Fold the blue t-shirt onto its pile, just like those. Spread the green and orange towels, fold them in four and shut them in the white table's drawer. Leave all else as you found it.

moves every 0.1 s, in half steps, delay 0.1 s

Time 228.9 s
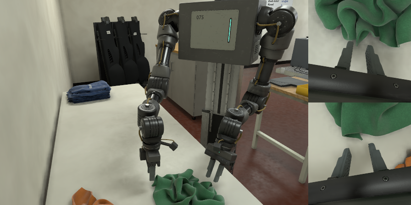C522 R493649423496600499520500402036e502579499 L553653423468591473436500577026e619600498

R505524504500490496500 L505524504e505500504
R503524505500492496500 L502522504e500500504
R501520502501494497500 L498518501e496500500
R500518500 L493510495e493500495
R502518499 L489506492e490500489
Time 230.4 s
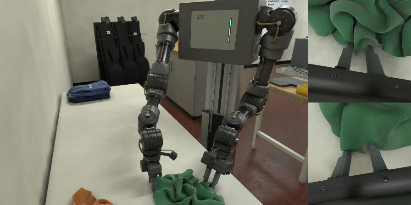C522 R494661424500600500527500404036e501575494 L549661420468591473436500577026e616600494

hold
hold
R502500499500500500490 L502500499501500502493
R503500496500500500490 L502500499500500500487
R503500496500500500490 L501500497500500500500
R503500496500500500490 L502500495500500500483
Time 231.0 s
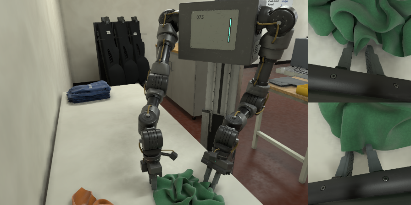C522 R494662424500600500527500404022e501575493 L549661420468591473436500577018e616600494

R502500495500500500490
R502500495500500500492 L503500496500500500495
R501500497500500500494 L503500496
R501500497 L501500497
L499500498
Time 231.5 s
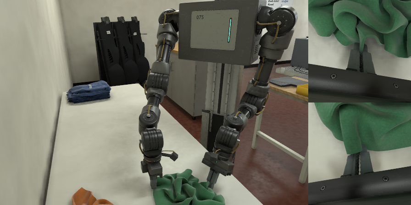C522 R495662423500600500527500404005e501573492 L550661419467591473436500577003e616600494

hold
R500502500
R500502500500500500490
hold
R500500500
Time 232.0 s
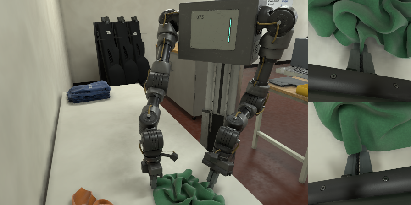C522 R495662423500600500527500404004e502573491 L550661419467591473436500577003e615600494

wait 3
R497486504493508504500 L503484496495506498500
R493470508486516507500 L504468491488510495500
R490460512484518508500 L506462490486512494500
R489458510484518508500 L504462491486514494500
R488460508484518508500 L505464488487514496500
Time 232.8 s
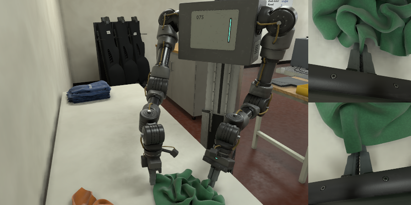C522 R494657424495600492518493402004e501581502 L550656417468590469441507580003e620601491

R488464508484518508500 L503464485487514496500
R487462509484518508500 L504462487486514494500
R488460511484518508500 L504462487486514494500
R490458512483518506500 L502460486485516492500
R488458513482516505500 L500456482482520491500
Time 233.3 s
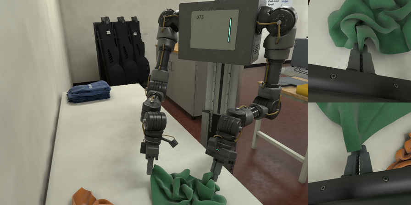C522 R491646426486597480504480402004e500589514 L552646414468587462452520586003e629601484

R487458509481514503500 L499454480482522491500
R486460507481516503500 L498456479482522491500
R486456507481516503500 L496456479480522492500
R484456508481516503500 L498456479480520492500
R484456508481516503500 L499456480482520491500
